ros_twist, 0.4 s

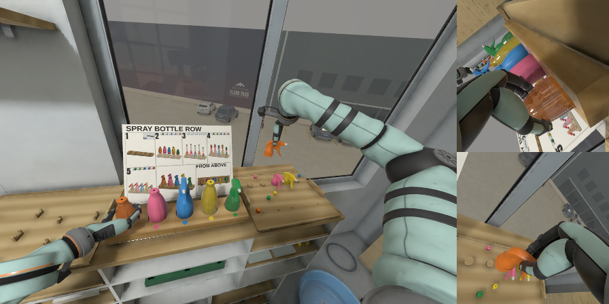R 521 -483 265, 0 -2 -100, 66 -75 1, 8, tips 13 27 104, 17 48 106, 3 48 105. L 593 19 79, 93 -27 -23, 28 96 0, 42, tips 12 -10 105, 18 -68 105, 3 -62 105. Base. Head -31 19. Camera 182 -50 490, 72 -49 -49, -51 -85 10

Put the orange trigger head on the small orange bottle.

right_twist: {linear: {x: 0.043, y: 0.239, z: 0.002}, angular: {x: 0.01, y: 0.01, z: 0.84}}
right_gripper: {position: 0.000}
right_thumb: {thumb_x: 0.000, thumb_y: 0.000, thumb_z: 0.000}
right_index: {index_x: 0.000, index_y: 0.000, index_z: 0.000}
right_middle: {middle_x: 0.000, middle_y: 0.000, middle_z: 0.000}
left_twist: {linear: {x: 0.000, y: 0.000, z: 0.000}, angular: {x: 0.00, y: 0.00, z: 0.00}}
left_gripper: {position: 0.027}
left_thumb: {thumb_x: 0.000, thumb_y: 0.000, thumb_z: 0.000}
left_index: {index_x: 0.000, index_y: 0.000, index_z: 0.000}
left_middle: {middle_x: 0.000, middle_y: 0.000, middle_z: 0.000}
cmd_vel: {linear: {x: 0.000, y: 0.000}, angular: {z: 0.000}}
head: {pan: 0.00, tilt: 0.00}
